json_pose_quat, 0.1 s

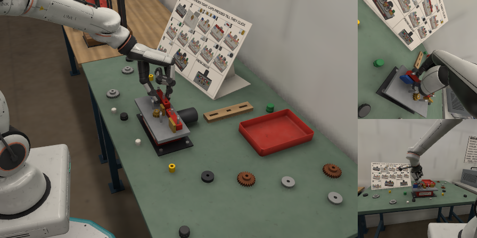R 508 227 101, 10 -37 -92, 98 19 3, 5, tips 22 47 176, 23 82 178, 9 64 89, -14 61 80, -31 59 72. Base. Camera 358 -676 755, 17 75 -64, 98 -22 0
{"arm": {"position": [0.508, 0.227, 0.101], "rotation": [0.162, 0.627, 0.754, -0.113], "gripper": 0.005, "thumb": [0.022, 0.047, 0.176], "index": [0.023, 0.082, 0.178], "middle": [0.009, 0.064, 0.089], "ring": [-0.014, 0.061, 0.080], "little": [-0.031, 0.059, 0.072]}, "base": [0.000, 0.000, 0.000]}

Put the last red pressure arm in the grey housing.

{"arm": {"position": [0.508, 0.226, 0.100], "rotation": [0.164, 0.628, 0.753, -0.113], "gripper": 0.000, "thumb": [0.022, 0.046, 0.176], "index": [0.023, 0.083, 0.178], "ring": [-0.015, 0.061, 0.080], "little": [-0.030, 0.059, 0.073]}}
